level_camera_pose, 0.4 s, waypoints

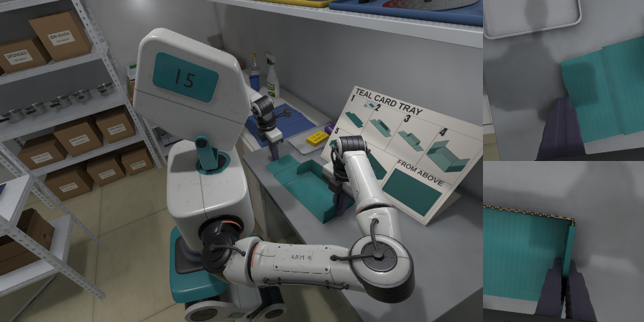R 218 660 478, 0 100 0, 49 0 -87, 6. L 47 658 780, 12 99 7, 39 2 -92, 0. Base. Camera 1538, -10 64 76, 99 15 0
R554665369500600500549500413006 L512665445512599507539502408000 B500500500

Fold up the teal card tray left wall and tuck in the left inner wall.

R554666370500600500548500413006 L512661444521597512552499415000
